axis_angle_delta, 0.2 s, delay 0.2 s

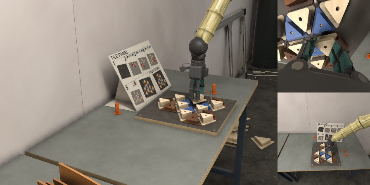R 721 -205 77, -1 1 -100, -55 -84 0, 47. Base. Camera 1098 1192 625, -6 -93 -35, -100 8 -3

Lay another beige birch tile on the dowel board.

position: 0.0 0.0 -1.6; gripper: 3.4
base: 0.0 0.0 0.0
